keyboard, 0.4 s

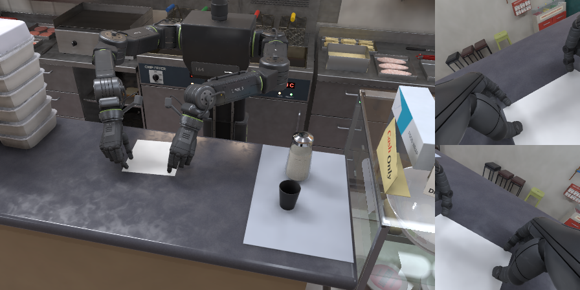R -246 670 818, 30 95 -4, -13 0 -99, 17, tips 13 19 105, 13 60 106, 6 37 62, -8 34 56, -18 33 50. L -122 671 802, -31 95 4, 13 0 99, 16, tips 13 -19 105, 13 -60 105, 5 -36 63, -8 -34 56, -18 -33 50. Camera 1900, 0 60 80, 100 -1 0

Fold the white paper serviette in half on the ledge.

R> f2 L> d1 f3
